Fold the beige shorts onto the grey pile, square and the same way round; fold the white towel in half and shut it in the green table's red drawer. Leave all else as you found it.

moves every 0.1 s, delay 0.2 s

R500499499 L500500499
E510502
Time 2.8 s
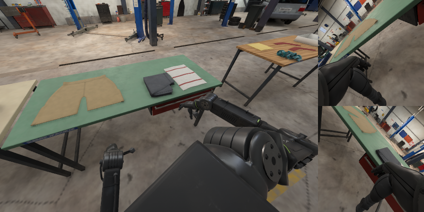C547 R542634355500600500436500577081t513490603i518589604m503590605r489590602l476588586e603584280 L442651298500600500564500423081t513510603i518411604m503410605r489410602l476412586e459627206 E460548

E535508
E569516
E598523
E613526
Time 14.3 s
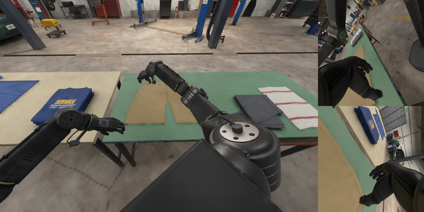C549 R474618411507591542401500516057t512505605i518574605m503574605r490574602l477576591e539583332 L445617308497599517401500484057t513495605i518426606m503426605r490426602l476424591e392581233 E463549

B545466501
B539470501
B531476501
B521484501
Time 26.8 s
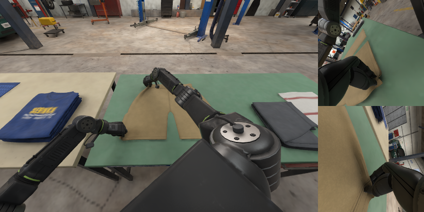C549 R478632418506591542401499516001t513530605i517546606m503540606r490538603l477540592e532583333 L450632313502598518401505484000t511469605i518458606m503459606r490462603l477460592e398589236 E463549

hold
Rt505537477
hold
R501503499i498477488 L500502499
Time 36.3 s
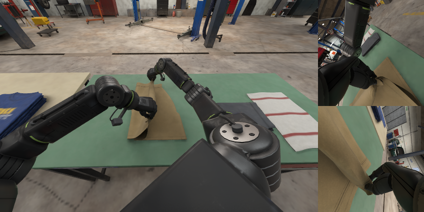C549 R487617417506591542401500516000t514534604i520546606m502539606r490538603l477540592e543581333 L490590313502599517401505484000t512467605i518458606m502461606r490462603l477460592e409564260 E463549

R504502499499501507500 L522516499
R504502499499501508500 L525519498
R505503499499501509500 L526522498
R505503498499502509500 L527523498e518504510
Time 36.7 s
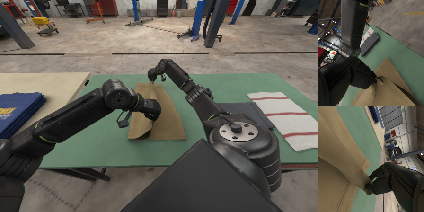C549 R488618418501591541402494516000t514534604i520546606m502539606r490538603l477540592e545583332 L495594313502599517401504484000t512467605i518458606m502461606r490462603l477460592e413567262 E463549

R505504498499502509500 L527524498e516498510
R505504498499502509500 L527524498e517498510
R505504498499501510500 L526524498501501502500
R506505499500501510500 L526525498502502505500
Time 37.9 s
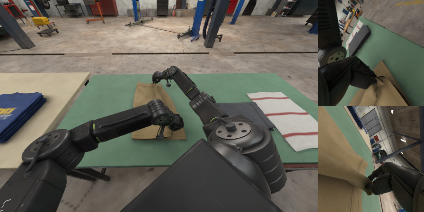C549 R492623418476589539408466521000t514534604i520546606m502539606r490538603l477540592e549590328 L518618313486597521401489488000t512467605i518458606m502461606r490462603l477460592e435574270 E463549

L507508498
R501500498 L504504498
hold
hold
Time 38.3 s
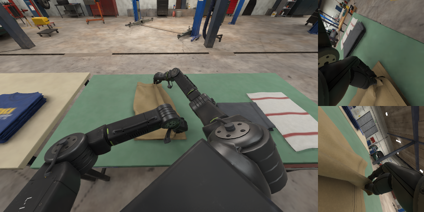C549 R493624418472588539411461522000t514534604i520546606m502539606r490538603l477540592e549591327 L522622313481595523402483489000t512467605i518458606m502461606r490462603l477460592e440577270 E463549

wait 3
R499498498 L500499498
R499498497 L500499497
hold
hold
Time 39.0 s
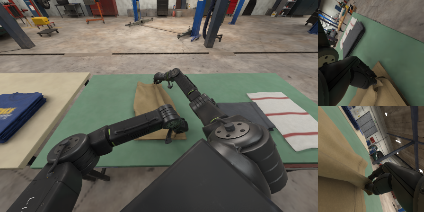C549 R493624418471588539411461522000t514534604i520546606m502539606r490538603l477540592e549591327 L522622313481595524402483489000t512467605i518458606m502461606r490462603l477460592e440578270 E463549

hold
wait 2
Le500495502
Le499487504
Le499480507
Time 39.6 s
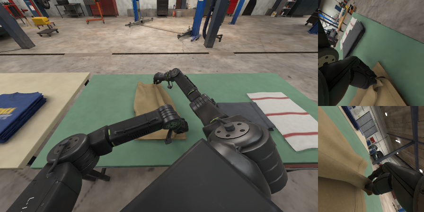C549 R493624417471588539411461522000t514534604i520546606m502539606r490538603l477540592e549591327 L522622312481595524402483489000t512467605i518458606m502461606r490462603l477460592e440577270 E463549

R500499498 L500500499
R501500498 L501501499
R502501498 L502503499e504503500
R503503498 L504505499e507510498
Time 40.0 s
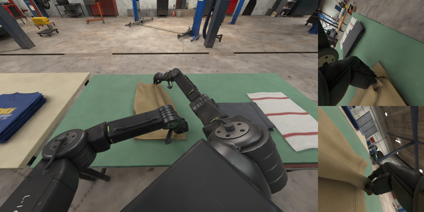C549 R493624417471588539411461522000t514534604i520546606m502539606r490538603l477540592e549591327 L522623312481595524402483489000t512467605i518457606m502461606r490462603l477460592e440573272 E463549

R505505498 L505507499e507514496
R506506497 L506509499500500501500e510515496
R506506497 L506510500
R506506497500500501500 L506510500
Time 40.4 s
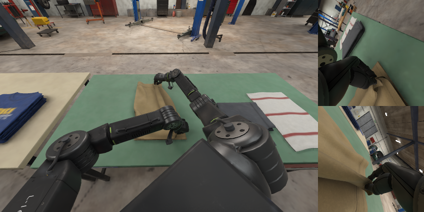C549 R494626417471588539411461522000t514534604i520546606m502539606r490538603l477540592e550591327 L523625313481595523402483489000t512467605i518457606m502461606r490462603l477460592e441576271 E463549

R505504497 L505508500e506501500
R503503498 L504506499e505499501
R502501498
L501502499
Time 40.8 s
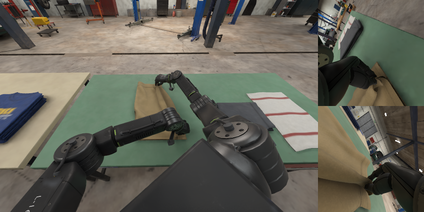C549 R496628417471587539411460522000t514534604i520546606m502539606r490538603l477540592e550592326 L525628313480595523402482489000t512467605i518457606m502461606r490462603l477460592e444578270 E463549

hold
hold
R500499498
hold
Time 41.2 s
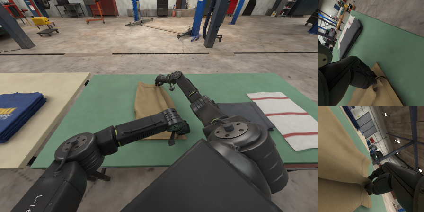C549 R496629417471587539411460522000t514534604i520546606m502539606r490538603l477540592e550592326 L525629313480595523402482489000t512467605i518457606m502461606r490462603l477460592e444577271 E463549

hold
Rt500514494i497490496m502497497r499503500l499503501 Lt505468481i497519490m502508494r500497500l499498501
Rt499500498i498502499m500508500r499511501l497512502 Lt502488494i499500499m501494498r499487501l497490501
Rt498486500i499515500m500517501r498522501l498522501 Lt500512500i499486501m500482500r499477501l498482501
Rt499481501i499517500m500521500r500520500l501521499 Lt500519501i499483500m501480501r499479500l500480500
Rt499481501i499515499m501517499r501512499 Lt500523501i499481499m501484500r501487499l501487499
Rt500491500i499507499r502507499 Lt500513500i500489498m501489499r501494499l501493499
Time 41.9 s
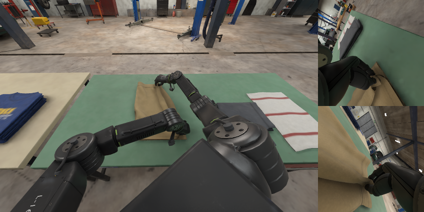C549 R496629417471587539411460522004t513532604i518550606m502547606r488548603l475551594e550592326 L525629313480595523402482489000t512465603i518452606m503454605r489451603l475451593e444578271 E463549

Ri500502499r501504499l501503499 L500499498501500500500t500504500i500496499m501495499l501495499
Lt500499500m500498500
Rl500501500
Li500501500
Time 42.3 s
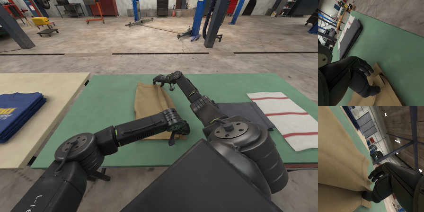C549 R496629417471587539411460522036t513515604i517564605m503563605r490562602l477564592e550592326 L525629313480595523402482489037t512486604i517436605m504437605r489437602l476437592e444578271 E463549

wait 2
R501498498 L500498499
R502497498 L500497499e502494503
R506496498 L501494499e501489504
R509494498 L501492499e502485506
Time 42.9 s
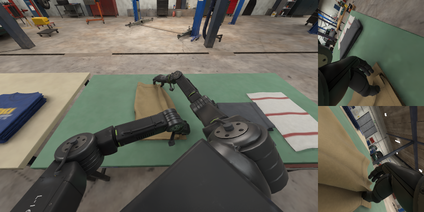C549 R496628417471587539411460522036t513515604i518564605m503564605r490564602l477565592e550592326 L525628313480595524402482489035t512485604i517437605m503437605r489437602l477435592e444577271 E463549

R514491498 L501488499e500488504
R518488497 L501485498e500493502
R520483496 L500481498e499499500
R521478494 L500479498e501501500
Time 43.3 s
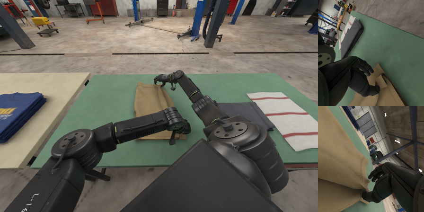C549 R500627417471587539411460522036t513515604i518564605m503564605r490564602l477565592e553592325 L526625313480595524402482489035t512485604i517437605m503437605r489437602l477435592e444573272 E463549

R518480494 L499482499
hold
hold
hold
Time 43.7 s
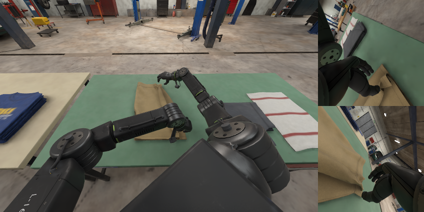C549 R505621416471587539411460522036t513515604i518564605m503564605r490564602l477565592e559591324 L526620313480595524402482489035t512485604i517437605m503437605r489437602l477435592e443573272 E463549

hold
L500499498
Rt500499500i500501500m500501500r500501500l500501500 Lt500501500i500499500m500499500r500499500l500499500
R500497497500501499500t500494500i500506500m500506500r500507500l500506500 L498498499500499499500t500506500i500494500m500494500r500493500l500494500
R500496496499503499500t500488500i500512500m500512500r500512500l500509500 L494496500500497498500t500512500i500488500m500488500r500488500l501491500
R499494494497505497500t500484500i500516500m500516500r500515500l500512498 L487492502499493497500t500516500i500484500m500484500r500485500l501489499
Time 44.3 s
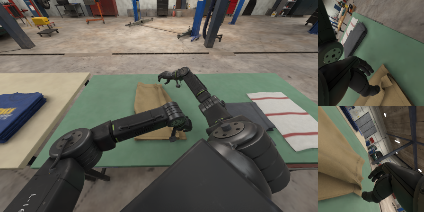C549 R506621416471587539411460522037t513515604i518564605m503564605r490564602l477566592e560591324 L526619313480595524402482489036t512485604i517436605m503436605r489436602l477434592e443573272 E463549

R497492491496507497500t500482500i500516500m500517500r500516500l500512496 L480489504499490495500t500515500i500486500m500486500r500486500l500490497
R497489488495510495500t500485499i500514499m500515500r500515500l500511495 L474485507499487494500l499492497
R496487486494512495500l500508496 L468483509499484493500
R495486484493513494500t500496499l500504498 L464481510499482492500
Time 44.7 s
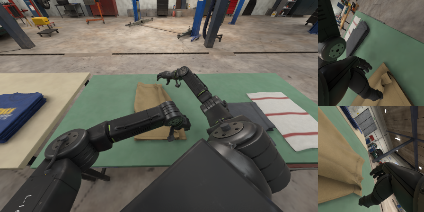C549 R506620414474589538411463527069t513499605i518581606m503580605r490580602l477579590e562591323 L523618314482596522402485484067t512500605i518420605m503421605r489421603l477422590e440573271 E463549

R495486483492514494500 L462482510498481491500l500498499e466497490
R495488482492514494500 L460484512498480491500e464490490
R495490482492514494500l500501500 L460486512498480491500e466489490
R495491482492514494500 L460488513499480491500e468493488
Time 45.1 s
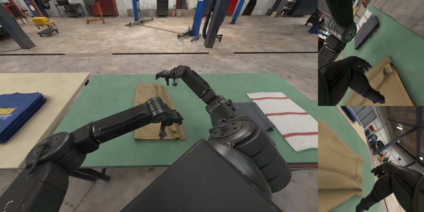C549 R505616410486593533414472543081t513490603i518589604m503590605r489590602l477586586e568588322 L511612317487598517407494464075t512505605i518417605m503417605r489417603l477417588e427573268 E463549

R495493482492515494500l500501499 L460491513499480491500e469490488
R495495481493516496500 L459494514499480493500e471488488
R495496481494517498500 L459497514498480495500
R495498480494518501500 L459498514498479496500
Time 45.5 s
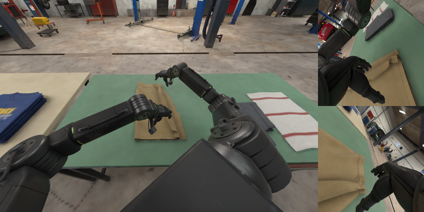C549 R504613404497596526421482558081t513489603i518589604m503590605r489590602l477587586e569587323 L499609322493599514416502445075t512505605i518417605m503417605r489417603l477417588e417570264 E463549

R496498479494519502500 L459499515498479497500
R495499479495520502500 L459500515498478497500
R495499479495520502500 L459500516498478498500
R495499479495519502500 L458500517498478498500
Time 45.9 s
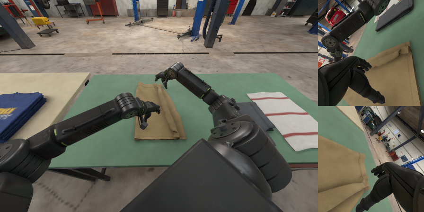C549 R502613398501598520433486573081t513489603i518589604m503590605r490590602l476588585e570588321 L486608327495599510431504428075t512505605i518417605m503417605r489417603l477417588e411569261 E463549

R495499478495519502500e497504499 L458500517498479498500
R495499477495519502500e499498502 L458500518498479498500
R494499477495520502500e500495504 L458501518498479498500
R494500476495520502500e499493505 L457501519498478498500
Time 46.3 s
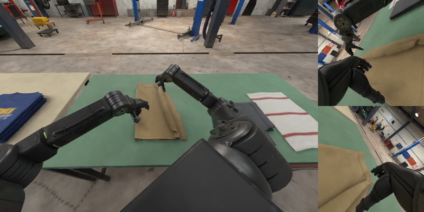C549 R501613392503599514451489586081t513489603i518589604m503590605r490590602l476588585e569590320 L474608332496600506450503414075t512505605i518417605m503417605r489417603l477417588e408569258 E463549

R494500476494519502500e500488508 L456502519498478498500
R493500475494519502500e504473514 L456502520499478498500
R492500475495519502500e507456520 L456502521499478498500
R494500476495518502500e507445522 L458503520499479498500
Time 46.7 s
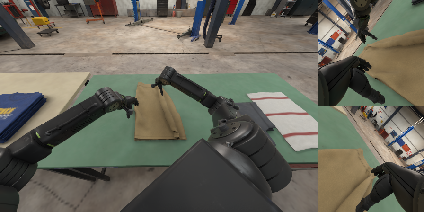C549 R499613385503600508470493595081t513489603i518589604m503590605r490590602l476588585e570586323 L460609339497600503471502404075t512505605i518417605m503417605r489417603l477417588e406569257 E463549

R497501478495517502500e502444521 L461503518499481499500
R500501481495515502500e501451516 L467503515499484499500
R501501485496512502500e497462512 L474502512499488499500
R501500489497508501500e497474508 L483501508499492499500
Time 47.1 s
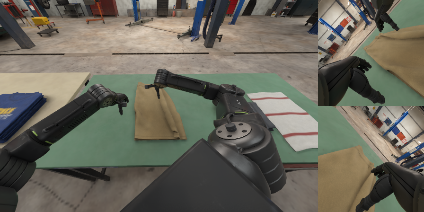C549 R496614377502600503488497599081t513489603i518589604m503590605r490590602l476588585e571570329 L448610345499600501492501400075t512505605i518417605m503417605r489417603l477417588e406569257 E463549

R501500494
R500500496499502500500 L496499501
R500499498
hold
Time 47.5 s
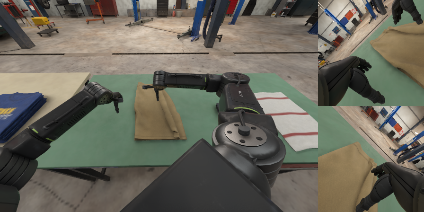C549 R497614374501600500497500600081t513489603i518589604m503590605r490590602l476588585e571563331 L442611348500600499501499400075t512505605i518417605m503417605r489417603l477417588e407569258 E463549

hold
R499499499
R498499499 L499499498
R497499498 L497500497501499500500 B500501498
R495499498500499500500 L496500496 B500501496
R493499498 L495499495500498500500 B500501494
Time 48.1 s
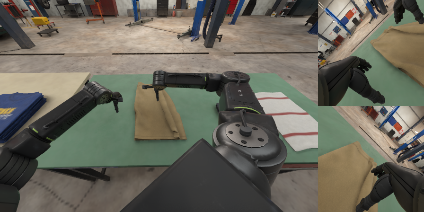C549 R496614374501600500498500600081t513489603i518589604m503590605r490590602l476588585e571563331 L442611348500600499502499400075t512505605i518417605m503417605r489417603l477417588e407569257 E463549

R492499498500498500500 L493499495 B500500493
R490499498 L492499494500498500500 B500500492
R488499498500497500500 L490499493500498500500 B500501491
R485499498 L488499492500497500500 B501501489
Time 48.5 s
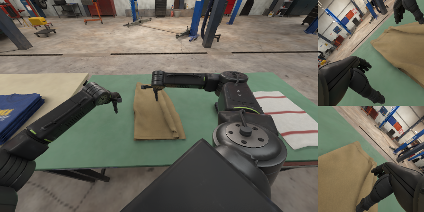C549 R495614374501600499497501600081t513489603i518589604m503590605r490590602l476588585e569564332 L441611347500600500503500400075t512505605i518417605m503417605r489417603l477417588e406569257 E463549

R483499497501497500500e488501505 L486499491500497500500 B501501487
R482499497501496500500e485499506 L485500490500496500500 B501501486
R481500496500496500500 L484500489500496500500 B500501485
R479498496500495500500 L484499488500496500500 B500501484
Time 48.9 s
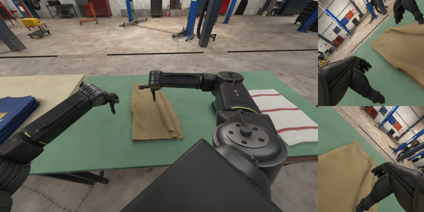C549 R490614374501600500494500600081t513489603i518589604m503590605r490590602l476588585e566564333 L437611345500600500506500400075t512505605i518417605m503417605r489417603l477417588e403569254 E463549

R477499495500495500500 L482499487500495500500 B501502483
R475499495500495500500 L481499486500495500500e488497488 B501502482
R473499495500495500500 L479500485500495500500 B501501480
R473499494500495501500 L479499484500495500500 B501501479
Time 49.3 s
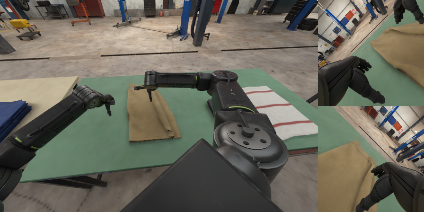C549 R483614373501600500489501599081t513489603i518589604m503590605r490590602l476588585e561565335 L432611342500600500511500401075t512505605i518417605m503417605r489417603l477417588e399569251 E463549

R473499493501494501500 L479499483500494500500 B501502479
R471499492501494501500 L478499482500494500500 B501502478
R469498491501494500500 L477499481500494500500 B501502477
R469499491500494500500 L477500480500494500500 B501502477
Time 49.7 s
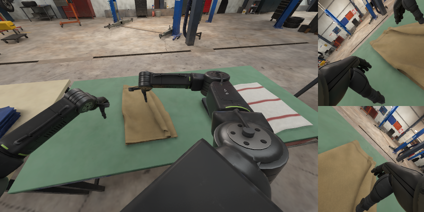C549 R475615371500600499483501599081t513489603i518589604m503590605r490590602l476588585e555566336 L425611337500600500517500401075t512505605i518417605m503417605r489417603l477417588e395569246 E463549

R468499491500493500500 L477500480500493500500 B501502476
R468499489500493500500 L476499479500493500500 B501502475
R468499489500493500500 L477499478500493500500 B501502475
R468499488500493500500 L477499477500493500500 B501502475
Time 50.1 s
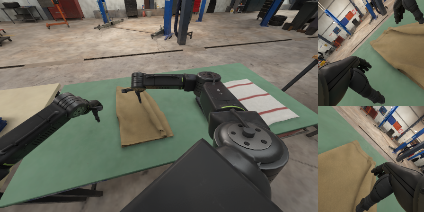C549 R466615369501600500476501597081t513489603i518589604m503590605r490590602l476588585e547568337 L418611332500600500524500403075t512505605i518417605m503417605r489417603l477417588e391570240 E463549

R467499487500493500500e472500501 L477500476499493500500e488497479 B501502475
R467499487501493501500 L477500476499493500500 B501502475
R467499486501493501500 L478499476499493500500 B501502475
R468499486501493501500 L478499476500493500500 B501502474
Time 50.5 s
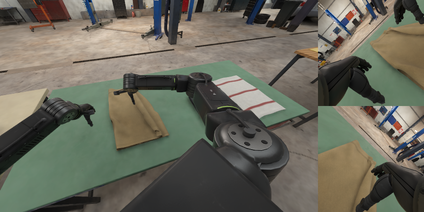C549 R457615366501600499470501595081t513489603i518589604m503590605r490590602l476588585e540568338 L412611326500600500530500405075t512505605i518417605m503417605r489417603l477417588e388570234 E463549

R469499485500493500500 L479499475500493500500 B501502474
R470499485500493500500 L479500475500493500500 B501502475
R470499484500493500500 L480500475500493500500 B501502476
R470499484500493500500 L481499475500494500500 B501501476
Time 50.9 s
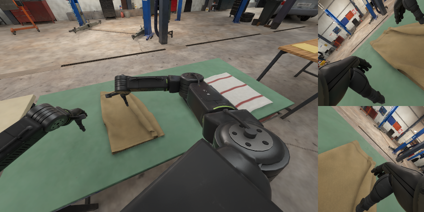C549 R445614362501600500462500593081t513489603i518589604m503590605r490590602l476588585e531569337 L404611318500600500538500407075t512505605i518417605m503417605r489417603l477417588e384569225 E463549

R471499483500494501500 L482499475500494500500 B501501476
R473499484500494501500e475500495 L483499476500494500500 B501502477
R474499484500494501500e476498495 L484500476499494500500 B501502478
R475499484500494500500 L484500476499494500500 B501502479
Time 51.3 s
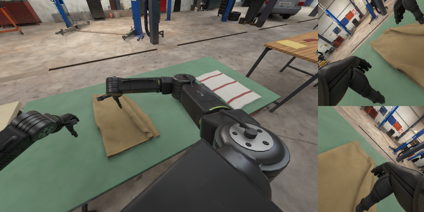C549 R436614357501600500455501590081t513489603i518589604m503590605r490590602l476588585e523570336 L398611310500600500544500410075t512505605i518417605m503417605r489417603l477417588e381569217 E463549

R476499484500494500500 L486499477500494500500 B501502479
R478500484500494500500 L487499478500494500500 B501502480
R479500485500495500500 L488499479500495500500e496494481 B501501481
R480499486500495500500 L489499480500495500500 B501501483
